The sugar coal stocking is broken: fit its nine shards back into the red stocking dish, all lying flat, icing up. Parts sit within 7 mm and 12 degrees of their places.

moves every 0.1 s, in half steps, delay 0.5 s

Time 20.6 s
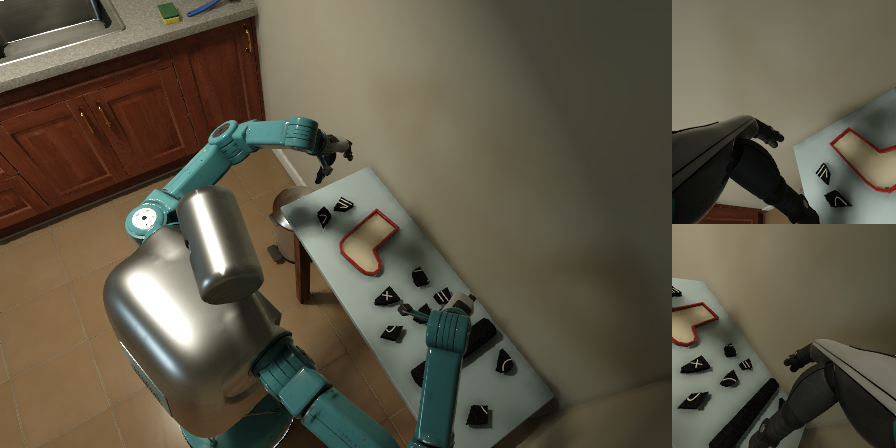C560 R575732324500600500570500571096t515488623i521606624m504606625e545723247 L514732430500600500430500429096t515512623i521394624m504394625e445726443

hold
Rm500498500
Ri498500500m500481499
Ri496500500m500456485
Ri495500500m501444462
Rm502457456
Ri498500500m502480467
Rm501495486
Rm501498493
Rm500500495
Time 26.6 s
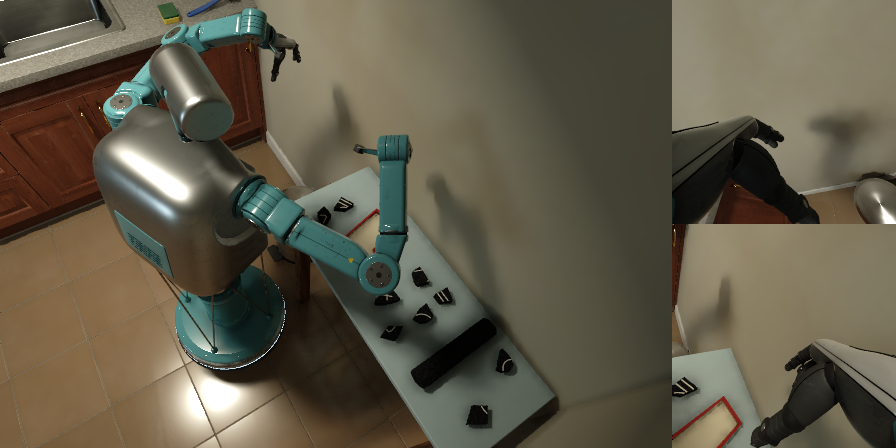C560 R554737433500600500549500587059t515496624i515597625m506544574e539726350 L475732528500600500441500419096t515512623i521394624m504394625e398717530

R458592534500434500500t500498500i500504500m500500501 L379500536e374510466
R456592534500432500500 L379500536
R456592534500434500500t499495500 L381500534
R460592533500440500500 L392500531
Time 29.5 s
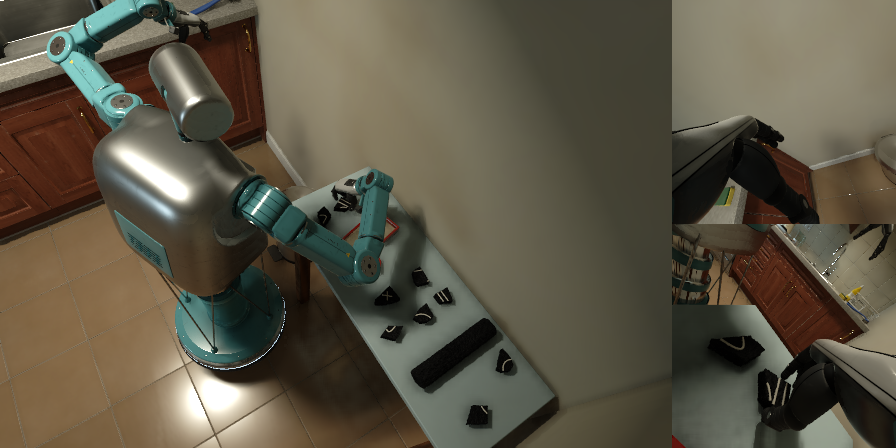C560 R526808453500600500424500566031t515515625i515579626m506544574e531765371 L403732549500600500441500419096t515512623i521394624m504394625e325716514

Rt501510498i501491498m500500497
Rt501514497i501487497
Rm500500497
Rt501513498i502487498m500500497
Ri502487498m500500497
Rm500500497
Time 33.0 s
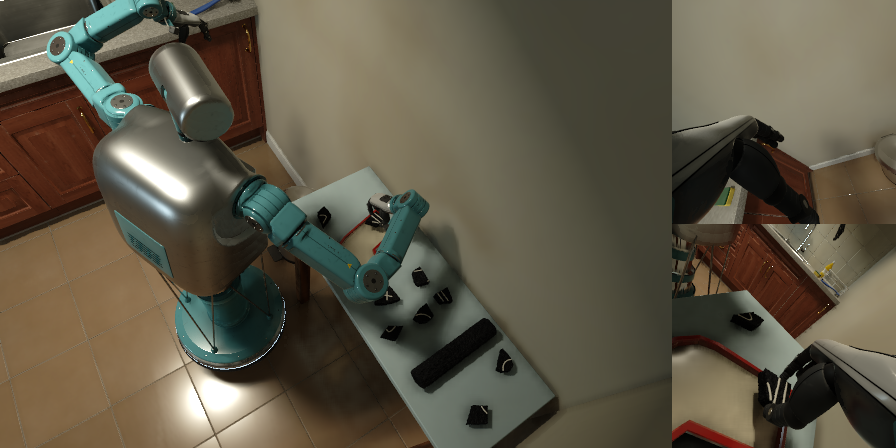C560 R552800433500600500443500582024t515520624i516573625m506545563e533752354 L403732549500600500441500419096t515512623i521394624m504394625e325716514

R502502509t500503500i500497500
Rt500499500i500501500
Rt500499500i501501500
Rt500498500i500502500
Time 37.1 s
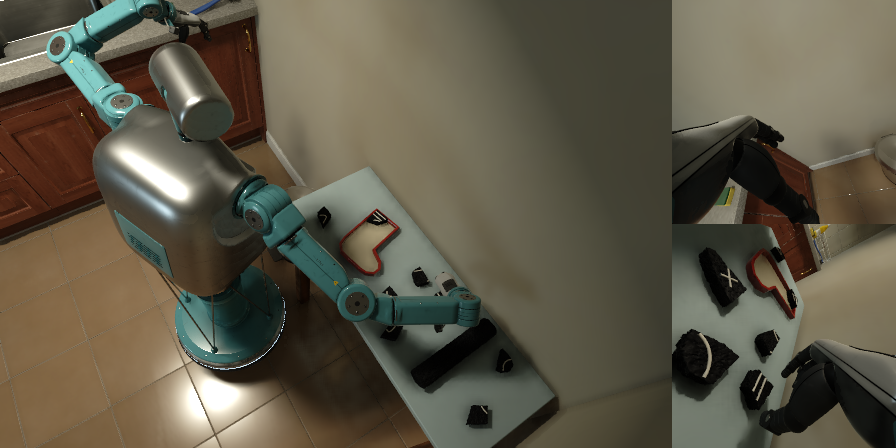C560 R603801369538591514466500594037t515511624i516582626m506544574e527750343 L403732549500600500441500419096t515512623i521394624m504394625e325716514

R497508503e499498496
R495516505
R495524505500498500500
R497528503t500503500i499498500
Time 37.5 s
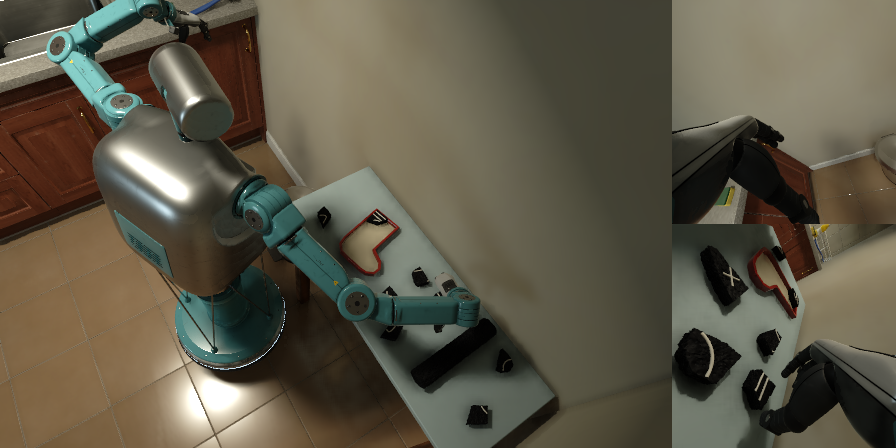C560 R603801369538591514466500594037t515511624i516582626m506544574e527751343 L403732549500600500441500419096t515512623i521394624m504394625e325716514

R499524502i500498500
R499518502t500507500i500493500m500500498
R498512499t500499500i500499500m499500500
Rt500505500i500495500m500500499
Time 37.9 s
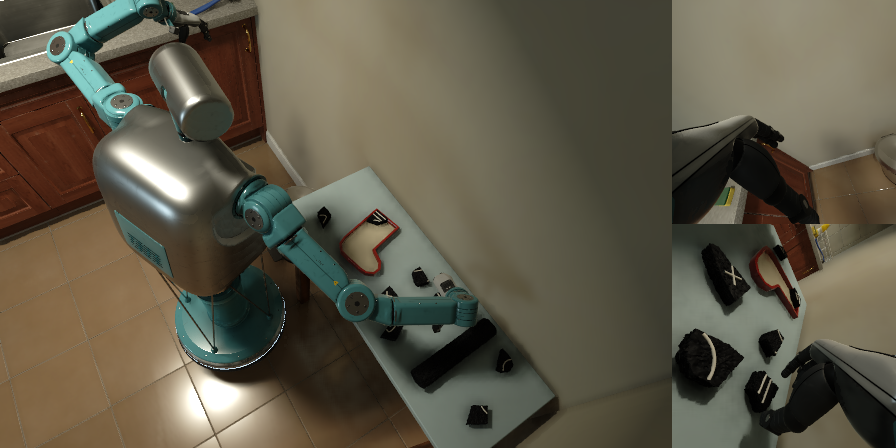C560 R602804370538591514466500594037t515511624i516582626m506544574e526751343 L403732549500600500441500419096t515512623i521394624m504394625e325716514

R500500500t500499500i500501500m500500501
Rt500502500i500497500
Rt500504500i500495500
hold
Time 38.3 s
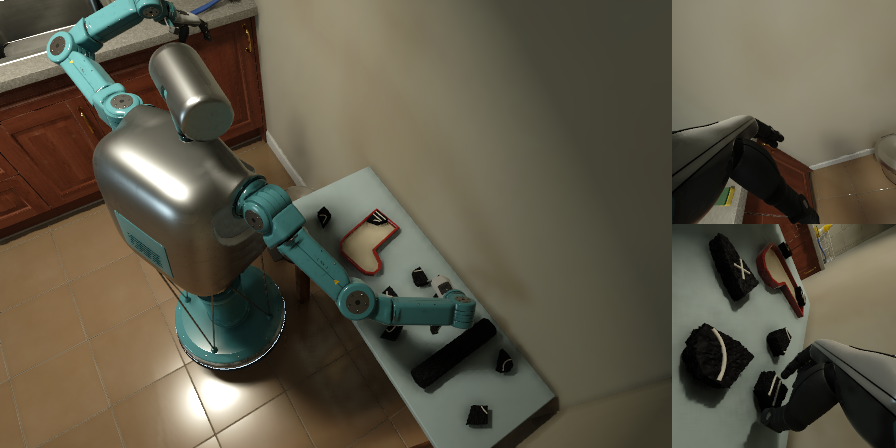C560 R602808370538591514466500594031t515515624i515578626m506544573e526752345 L403732549500600500441500419096t515512623i521394624m504394625e325716514

Rt500505500i500494500
Rt500505500i500494500
Rt500503499i500496499
Rt500508498i501492498m500500498
Rt501513497i502487496m500500497
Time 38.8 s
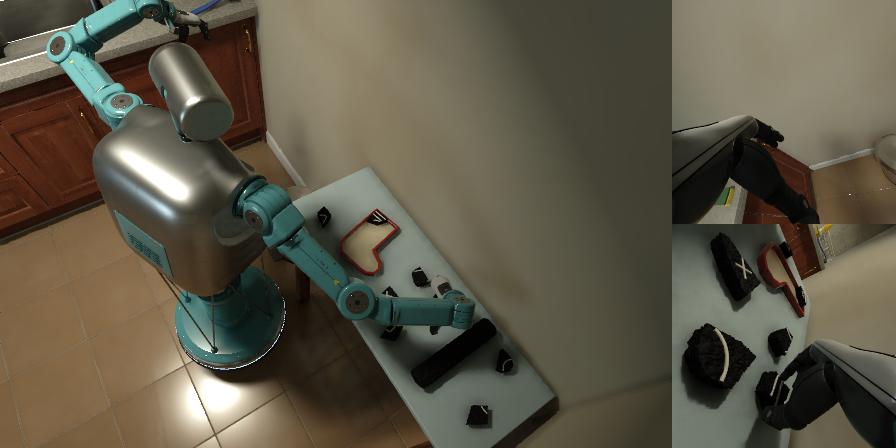C560 R602809370538591514466500594026t515518624i515574626m506544574e526753345 L403732549500600500441500419096t515512623i521394624m504394625e325716514

hold
Rt501513498m500500497
Ri501488498m500500497
Rm500500497
Rm500500497
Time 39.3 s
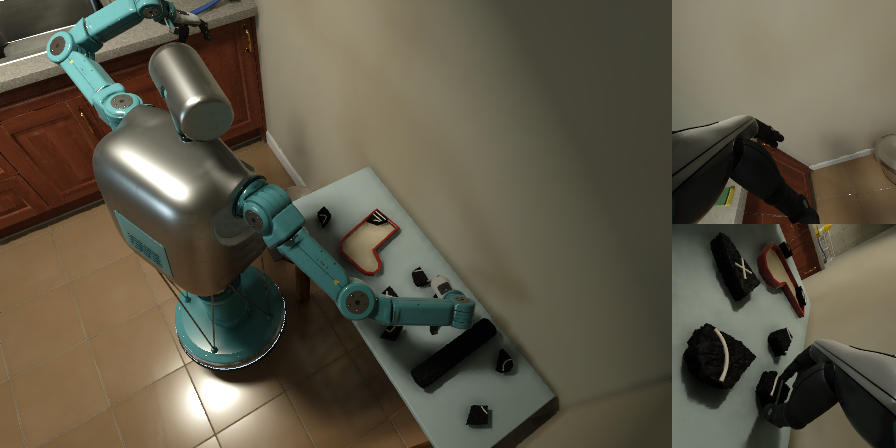C560 R602809370538591514466500594023t515520624i515571625m506544573e526753345 L403732549500600500441500419096t515512623i521394624m504394625e325716514

hold
R500496500i501487497m500500497
R500492500500502500500
R500490500500508500500m500500497
R499494502500520500500
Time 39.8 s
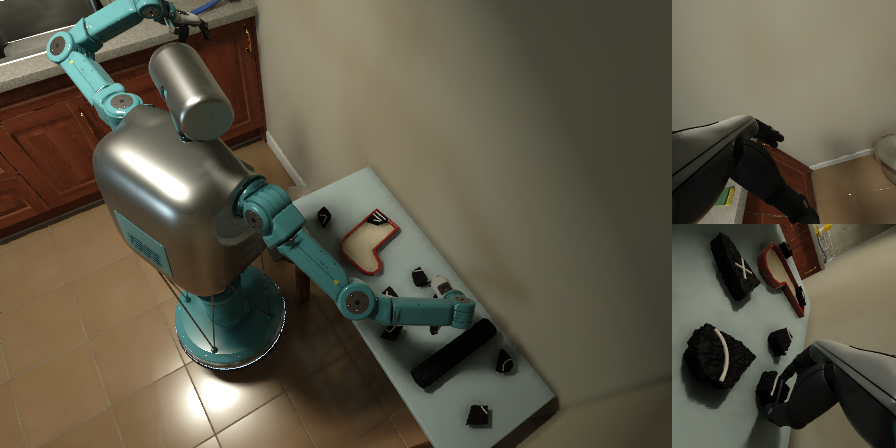C560 R602809370538591514466500594022t515520624i516571625m506544568e526753345 L403732549500600500441500419096t515512623i521394624m504394625e325716514

R501498504500538500500
R499500504500556500500m500501499
R499500504500570500500
R501498504500580500500
R502498507500584500500
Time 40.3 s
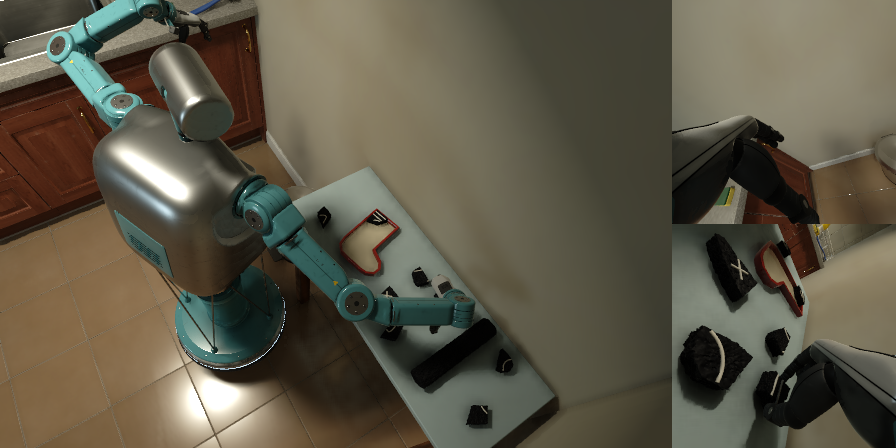C560 R602807370539591513468500595022t515520624i516571625m506544565e525753344 L403732549500600500441500419096t515512623i521394624m504394625e325716514

R502500509501584498500
R502500509502584499500
R504498507502586499500e495548536
R507498504501586498500
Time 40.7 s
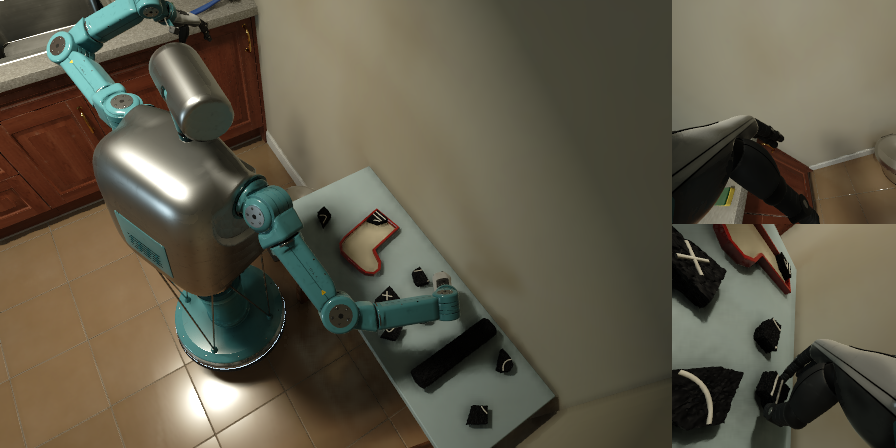C560 R602807370540591497506501600022t515520624i515571625m506545563e515758337 L403732549500600500441500419096t515512623i521394624m504394625e325716514

R508500502500588500500
R508500500500588500500
R506500500498584499500
R504500501498576499500
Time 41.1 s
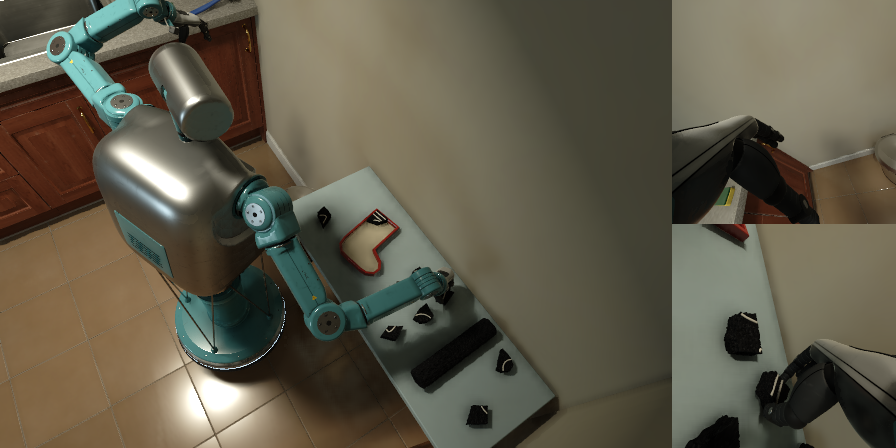C560 R602807371531591474562501578022t515520624i515571625m506545563e508762335 L403732549500600500441500419096t515512623i521394624m504394625e325716514

R504500499498566501500
R504504499499548502500
R502508499500530500500
R500508500498514499500
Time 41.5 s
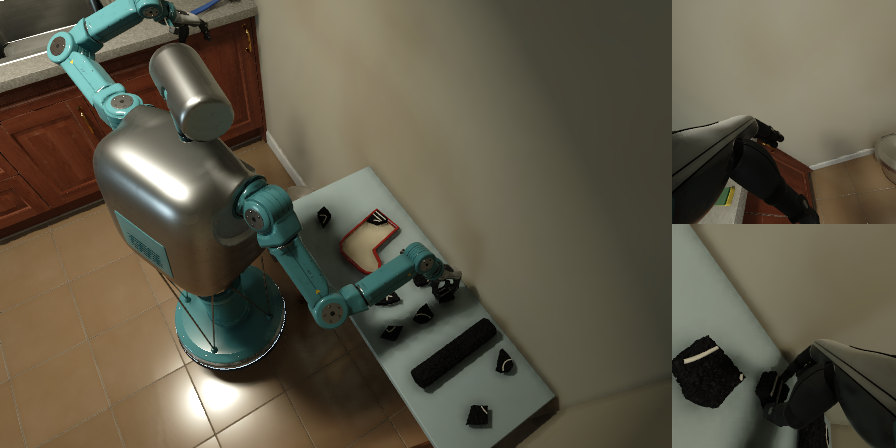C560 R603807371511592461596500526022t515520624i515571625m506545563e512771348 L403732549500600500441500419096t515512623i521394624m504394625e325716514

R498506499t501510498i501491498
Rt500503500i500497500
Rt500499500i500501500
Rt500499500i500501500
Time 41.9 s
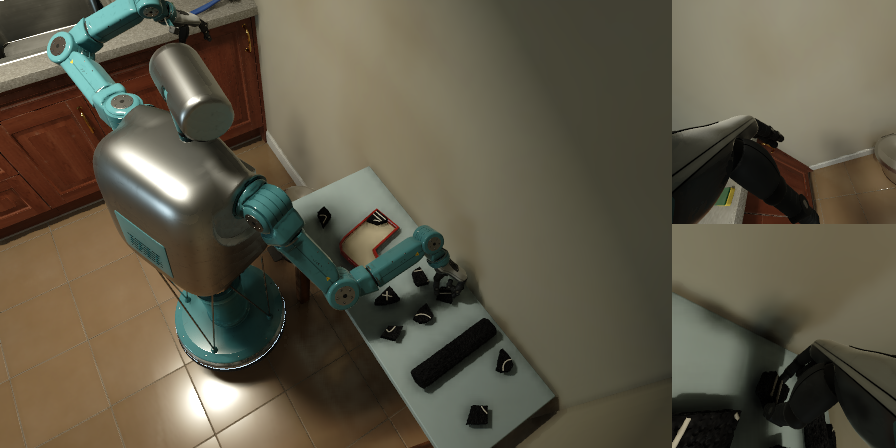C560 R603807371492591461598500479022t515520624i515571625m506545563e520773361 L403732549500600500441500419096t515512623i521394624m504394625e325716514

Rt500498500i500502500
Rt500498500i500502500
Rt500494500i500506500m500500502
Rt500495500i500507500m500499506
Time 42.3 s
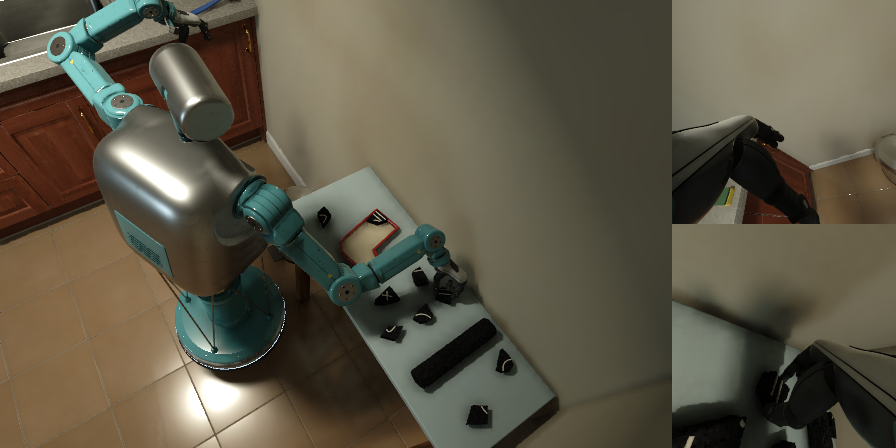C560 R603808371489591460596500473023t515520624i515571625m506545563e520774363 L403732549500600500441500419096t515512623i521394624m504394625e325716514

Rm500500506
Rm500500506
Rm500500505
Rm500499505
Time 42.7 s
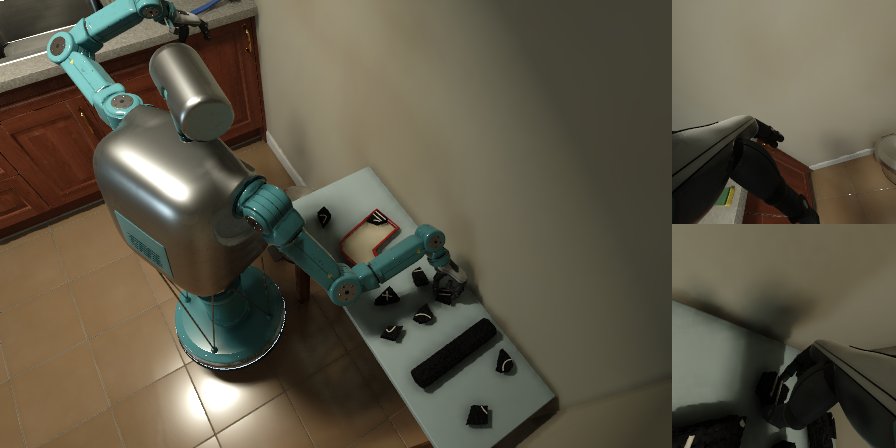C560 R603808371489591460596500473026t515518624i515574626m506545563e520774363 L403732549500600500441500419096t515512623i521394624m504394625e325716514

hold
hold
R500484500
R500464500t500497500i500503500
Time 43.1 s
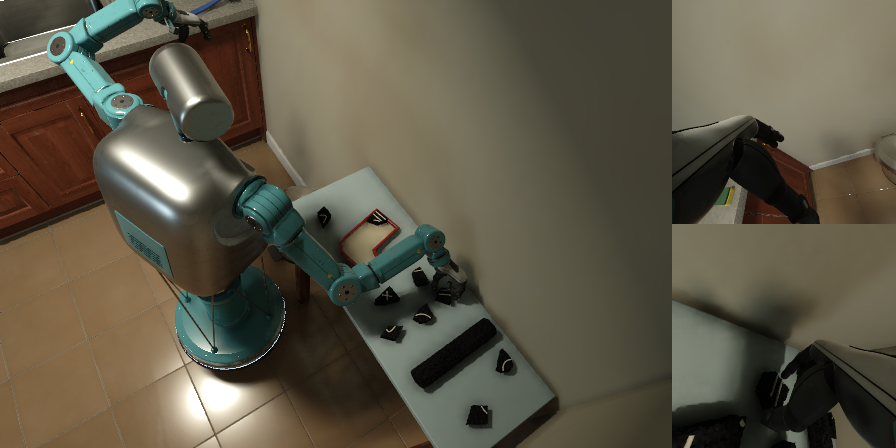C560 R603808371489591460596500473034t515513624i515580626m506544569e520774363 L403732549500600500441500419096t515512623i521394624m504394625e325716514

R502446501502494501500t500496500i500504500
R501440498506484502500i500504500
R499446498510468501500
R499456496513452499500
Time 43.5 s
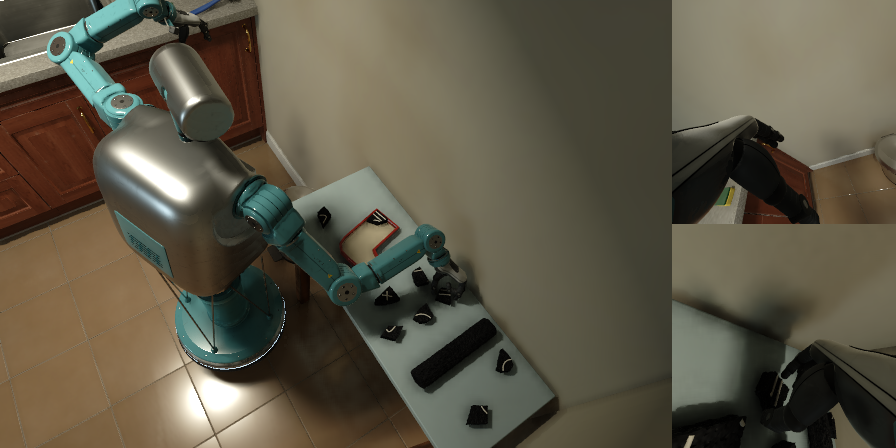C560 R603808371489591460596500473034t515513624i515580626m506543574e520774363 L403732549500600500441500419096t515512623i521394624m504394625e325716514

R499474496515438500500
R499490496518432503500
R502500494519430505500
R504500493519428507500
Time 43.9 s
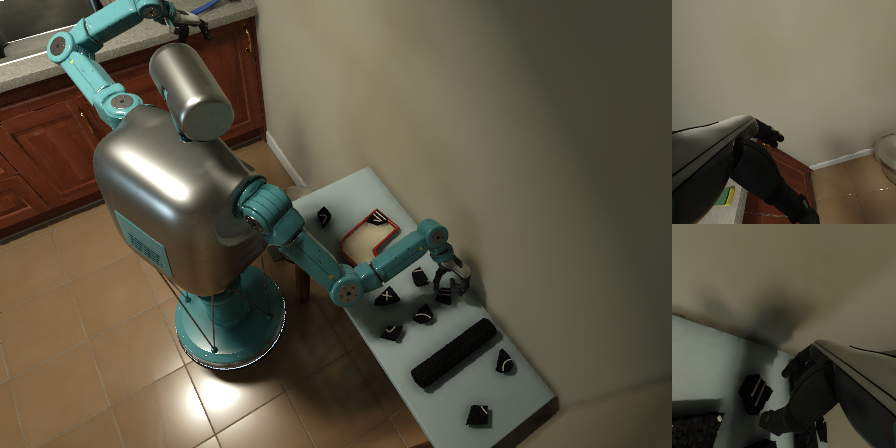C560 R603798371491592462598500478038t515510624i515584626m506543574e522771361 L403732549500600500441500419096t515512623i521394624m504394625e325716514

R504500493518428509500
R503500495516428510500
R503500495515426512500
R505500497512428516500
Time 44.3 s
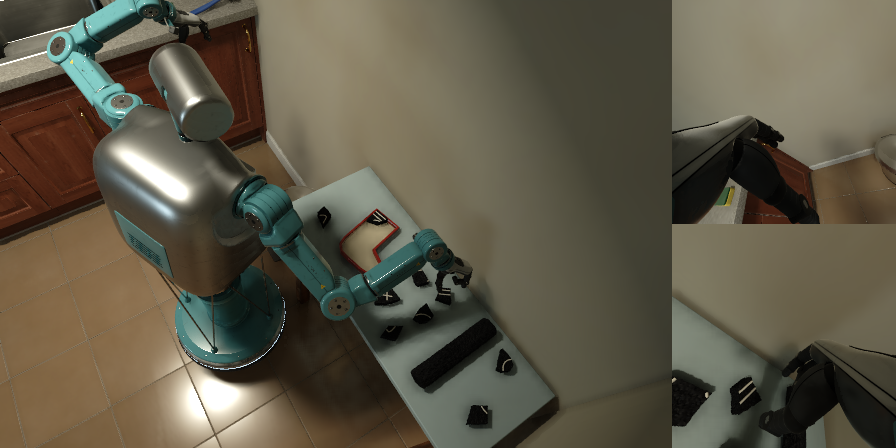C560 R603792371505596471598501521040t515509624i515585626m506543574e516770351 L403732549500600500441500419096t515512623i521394624m504394625e325716514

R504508499510434515500
R504518499507444512500
R503532497504460509500
R501538496502476507500
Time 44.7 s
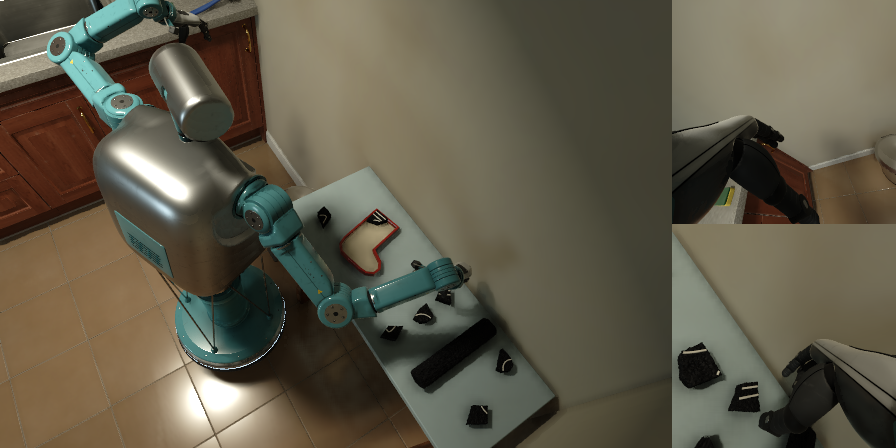C560 R604792370510599488574501568040t515509624i515585626m506543574e517765345 L403732549500600500441500419096t515512623i521394624m504394625e325716514

R501532498501488502500
R500520500
R500510500498500499500
hold
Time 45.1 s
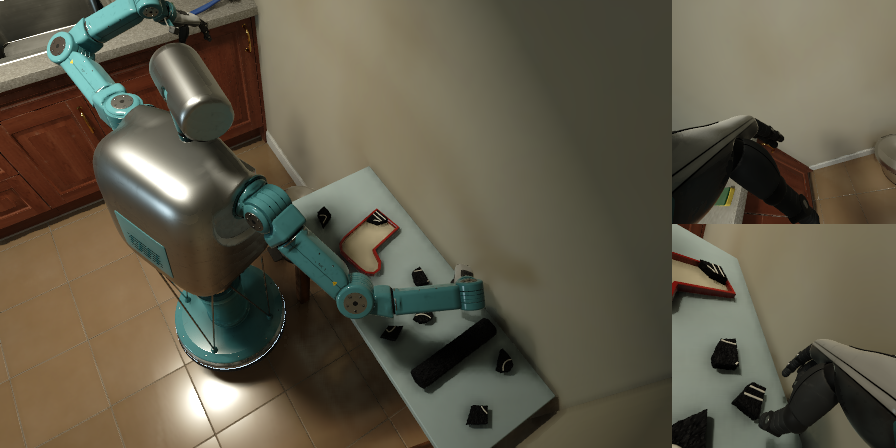C560 R605794370502600499534500594040t515509624i515585626m506543574e529753348 L403732549500600500441500419096t515512623i521394624m504394625e325716514

R500502500
hold
hold
hold
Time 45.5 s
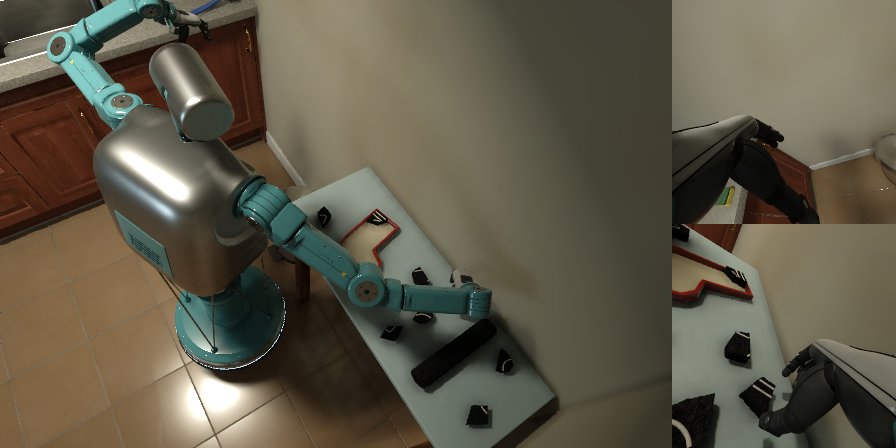C560 R605801370500600501522499597040t515509624i515585626m506543574e534749353 L403732549500600500441500419096t515512623i521394624m504394625e325716514

R497508505
R493516511
R491524510
R492526506t500504500i500498500
R497524505t500503500
R499518502t500507500i500494500m500500498
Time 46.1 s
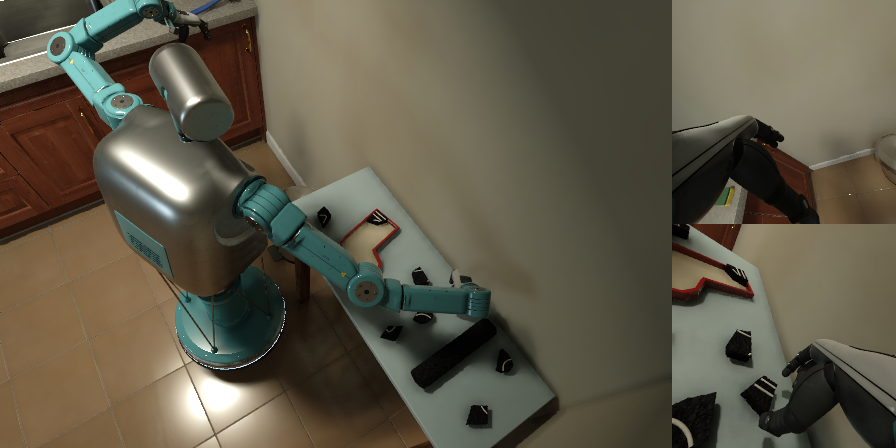C560 R605801370500600500523500597040t515509624i515585626m506543574e534750353 L403732549500600500441500419096t515512623i521394624m504394625e325716514

R500510500t500501500i500497500m500501500
Rt500504500i500496500m500500499
R500502500t500499500i500501500m500500501
Rt500501500i500497500
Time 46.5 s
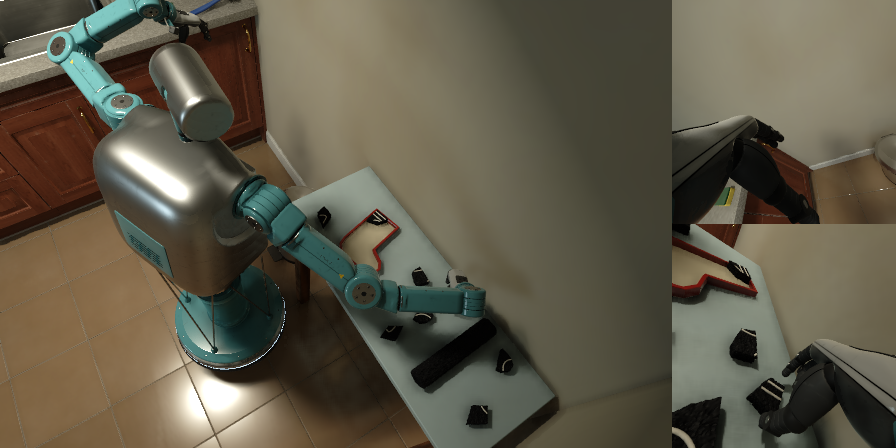C560 R603806371500600500523500597039t515510624i515584626m506543574e532753353 L403732549500600500441500419096t515512623i521394624m504394625e325716514

Rt500504500i500495500
hold
Rt500504500i500495500
Rt501500500i500494500
Rt500504499i500495499
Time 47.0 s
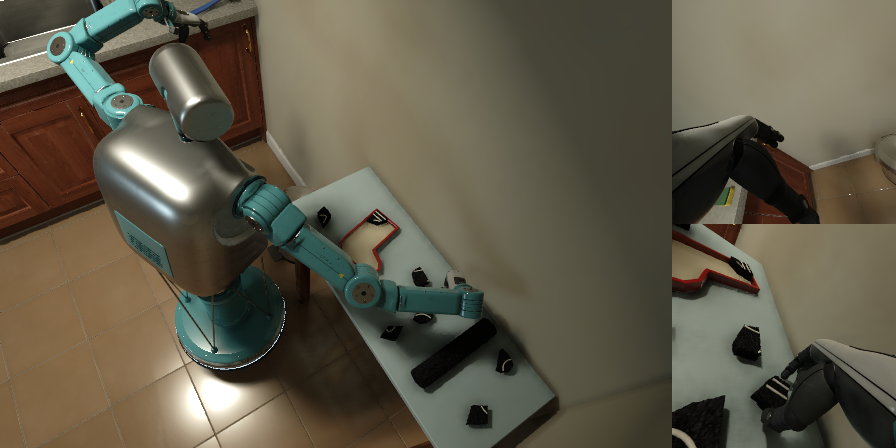C560 R603808372500600500523500597032t515514624i515580626m506544574e532754354 L403732549500600500441500419096t515512623i521394624m504394625e325716514

Rt501509498i501491498m500500497
Rt500515497i501488497
Rm500500497
Ri501487498m500500497
Rt501513498m500500497
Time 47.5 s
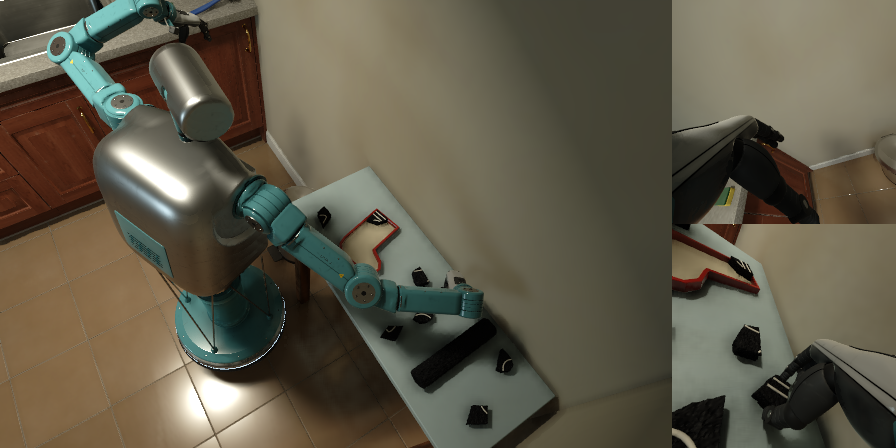C560 R603808372500600500523500597027t515516625i515574626m506543574e532754354 L403732549500600500441500419096t515512623i521394624m504394625e325716514

Rm500500497
hold
R500498500m500500497
R500486500
R500472500
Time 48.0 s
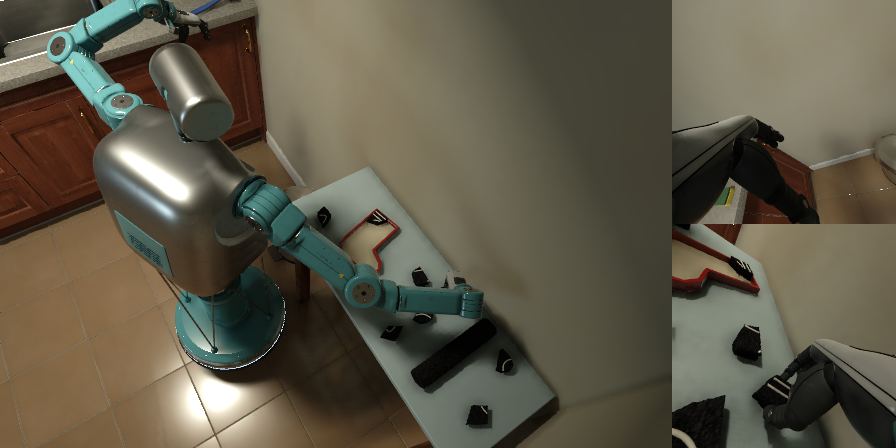C560 R603808372500600500523500597025t515519624i515573625m506544570e532754354 L403732549500600500441500419096t515512623i521394624m504394625e325716514

R500454500m500500497
R499440502
R493442511500504500500
R481452524500510500500m500501499
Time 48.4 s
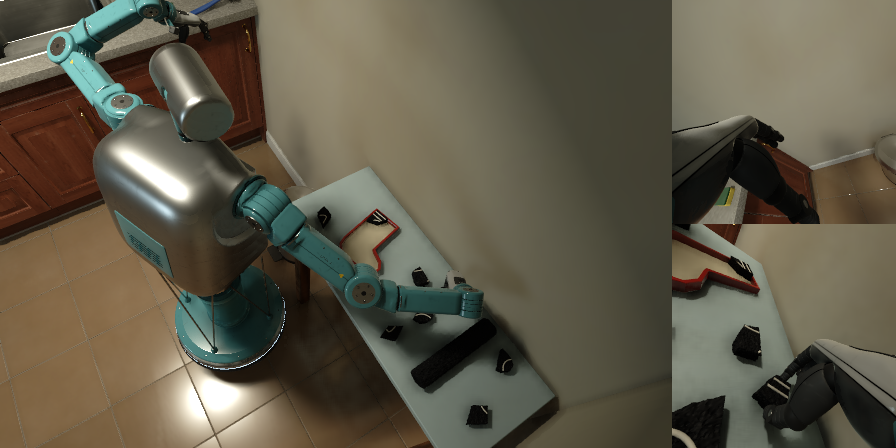C560 R603808372500600500523500597025t515518624i515573626m506544567e532754354 L403732549500600500441500419096t515512623i521394624m504394625e325716514

R464472548499518502500
R448486571502524501500
R434496590502530501500
R425498602502536501500
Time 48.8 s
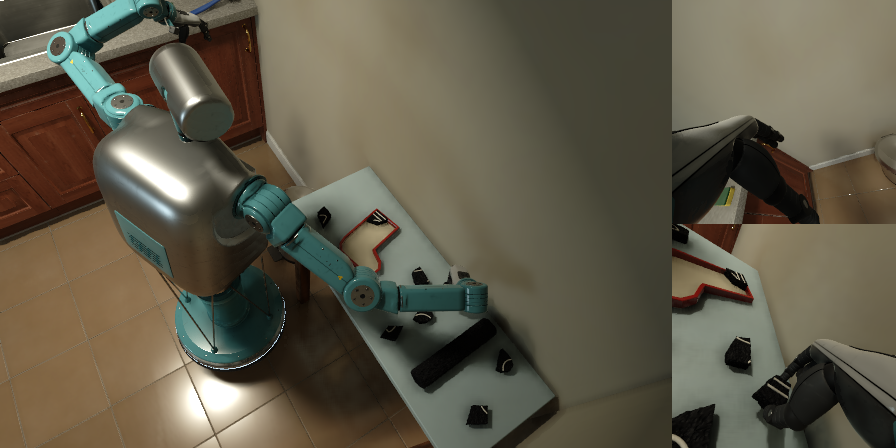C560 R603798372500600500523500597025t515518624i515573626m506544563e531752351 L403732549500600500441500419096t515512623i521394624m504394625e325716514

R422498607502538501500
R421498609502538501500
R423498610502538501500
R424500608502536501500e481540540
